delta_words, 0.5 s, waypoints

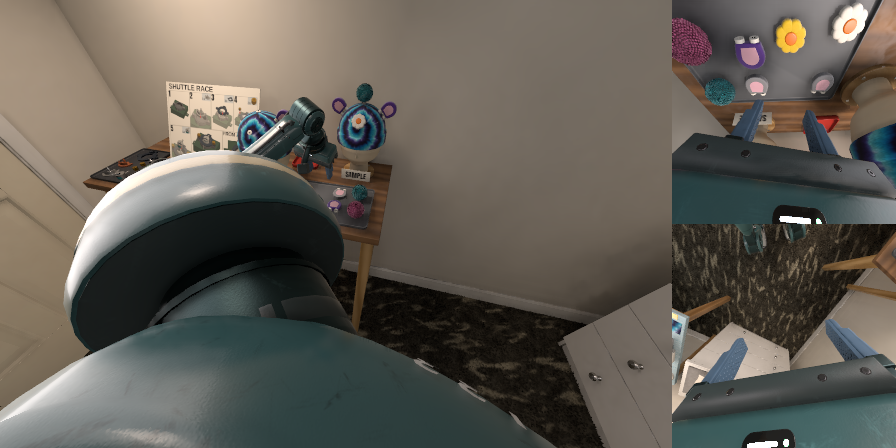R 338 68 107, 0 100 0, -49 0 87, 110. L -49 364 604, 7 90 43, -89 -14 44, 56. Base. Head 61 44. Camera 1337, 0 70 71, 100 0 0

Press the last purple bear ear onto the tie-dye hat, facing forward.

R right 0 L right 46 down 62 near 32 tipnear 31 ccw 15 tipleft 2 B500500500 E500500
